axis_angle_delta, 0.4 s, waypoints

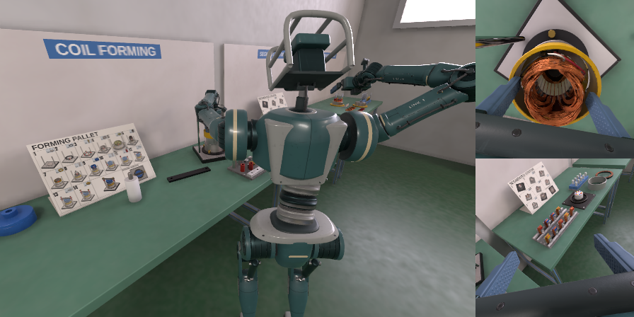R 402 -321 445, 89 0 -46, 1 -100 0, 110. L 636 341 167, 1 -2 -100, -77 64 -2, 96. Base. Camera -680 226 599, 90 -3 -43, -2 -100 2

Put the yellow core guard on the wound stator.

right position: 0.1 0.0 0.0
left position: 0.1 0.1 -0.3; rotation: 0.60 0.20 0.78 1.7; gripper: 11.0
base: 0.0 0.0 0.0
